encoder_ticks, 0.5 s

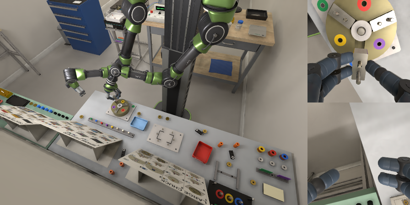R joints 32 18 92 -35 -89 -123, 486 -554 951, 0 0 -100, 9 100 0, 50, tips 0 -34 131, 12 33 132, -12 33 132. L joints -62 24 86 -25 -77 -141, 397 -267 968, 0 -1 -100, 93 -37 0, 14, tips 0 17 145, 12 -14 146, -12 -14 147. Torso joints 700. Base. Camera 798 337 1808, -48 -32 -81, -50 86 -4
2418,2250,3094,1654,1040,645,50,0,-34,131,12,33,132,-12,33,132,1347,2318,3022,1762,1168,440,14,0,17,145,12,-14,146,-12,-14,147,700,0,0,2048

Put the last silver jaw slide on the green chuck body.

2418,2250,3094,1654,1040,645,50,0,-35,131,12,33,132,-12,33,132,1347,2311,2984,1762,1210,456,0,0,4,140,12,-2,141,-12,-3,142,700,0,0,2048
